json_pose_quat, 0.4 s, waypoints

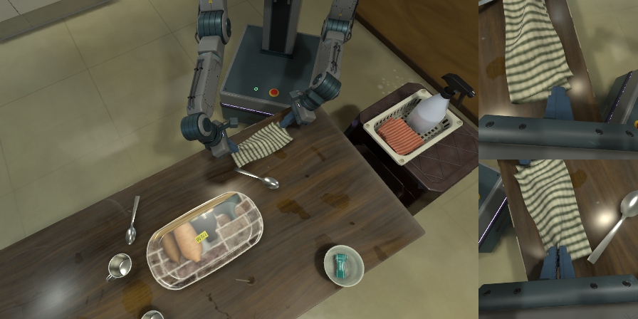R 667 -2 536, -26 41 -87, 85 53 0, 4. L 516 139 514, 27 -50 -82, -88 -47 -1, 0. Camera 1104 171 1418, -41 -15 -90, -28 96 -3
{"right": {"position": [0.667, -0.002, 0.536], "rotation": [0.219, -0.469, -0.847, -0.122], "gripper": 0.004}, "left": {"position": [0.516, 0.139, 0.514], "rotation": [0.150, 0.819, -0.490, 0.257], "gripper": 0.000}}

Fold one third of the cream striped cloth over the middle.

{"right": {"position": [0.669, -0.010, 0.540], "rotation": [0.217, -0.467, -0.848, -0.124], "gripper": 0.005}, "left": {"position": [0.515, 0.139, 0.507], "rotation": [0.148, 0.821, -0.491, 0.249]}}
